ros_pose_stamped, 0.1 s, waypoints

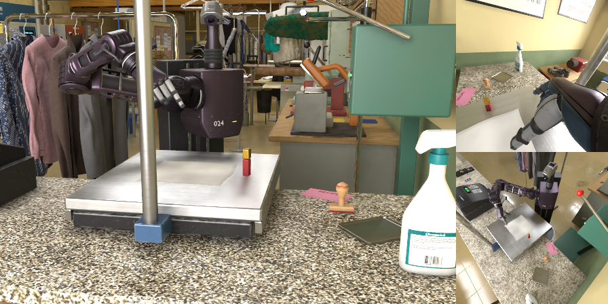R 386 -340 1227, 8 52 -85, 99 -10 3, 60, tips 13 -11 103, 13 88 104, 5 36 63, -8 33 56, -18 33 50. Camera 1431 -895 1371, -80 55 -22, 57 82 0
pose: {position: {x: 0.3858, y: -0.3397, z: 1.2266}, orientation: {x: -0.710, y: -0.648, z: -0.212, w: 0.173}}
gripper: {position: 0.0601}
thumb: {thumb_x: 0.0127, thumb_y: -0.0106, thumb_z: 0.1032}
index: {index_x: 0.0133, index_y: 0.0877, index_z: 0.1043}
middle: {middle_x: 0.0048, middle_y: 0.0364, middle_z: 0.0629}
ring: {ring_x: -0.0085, ring_y: 0.0332, ring_z: 0.0561}
little: {little_x: -0.0178, little_y: 0.0325, little_z: 0.0500}

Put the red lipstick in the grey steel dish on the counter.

pose: {position: {x: 0.4177, y: -0.3062, z: 1.1893}, orientation: {x: -0.650, y: -0.681, z: -0.244, w: 0.232}}
gripper: {position: 0.0602}
thumb: {thumb_x: 0.0125, thumb_y: -0.0103, thumb_z: 0.1033}
index: {index_x: 0.0138, index_y: 0.0890, index_z: 0.1043}
middle: {middle_x: 0.0047, middle_y: 0.0364, middle_z: 0.0627}
ring: {ring_x: -0.0085, ring_y: 0.0333, ring_z: 0.0569}
little: {little_x: -0.0172, little_y: 0.0326, little_z: 0.0504}
